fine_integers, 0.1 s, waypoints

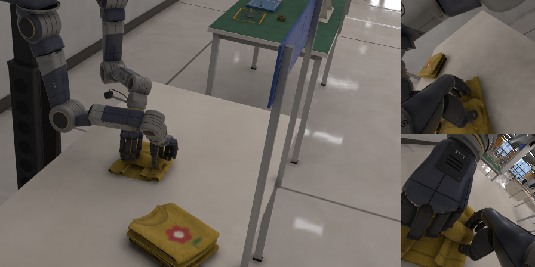R 465 -94 45, 0 0 -100, -7 100 0, 44, tips 15 18 125, 21 76 126, 4 77 126, -13 78 123, -30 78 111. L 348 -108 45, -1 1 -100, -33 95 1, 43, tips 15 -19 125, 21 -76 126, 4 -79 125, -14 -80 123, -29 -80 111. Base. Camera 1102 -1484 1051, -29 82 -50, 91 39 11
46518,-9396,4493,-1045,31377,56,4381,1542,1789,12510,2090,7596,12606,407,7744,12562,-1338,7830,12270,-2972,7838,11114,34824,-10844,4502,5196,-30940,-91,4335,1475,-1869,12451,2061,-7554,12601,405,-7853,12547,-1380,-8003,12281,-2881,-7956,11089,0,0,0

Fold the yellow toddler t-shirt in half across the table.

46527,-9425,4624,-1054,31438,21,6317,1542,889,12410,2090,8496,12506,406,8508,12549,-1238,8530,12170,-2781,8623,10918,34815,-10879,4651,5199,-30943,-66,6332,1475,-869,12451,2127,-8483,12500,415,-8404,12499,-1280,-8504,12181,-2717,-8655,10883,-45,0,0
